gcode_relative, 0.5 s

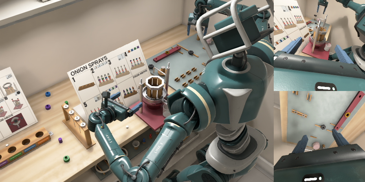R 506 -358 195, 8 -7 -99, 81 59 3, 80. L 327 282 203, 25 -95 -21, -97 -25 0, 109. Base. Camera -398 806 1057, 58 -46 -67, -64 -77 -3

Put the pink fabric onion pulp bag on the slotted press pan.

T1 G91 G1 X28.4 Y-90.2 Z-31.0 A-1.8 B-0.5 C6.7 S83.4
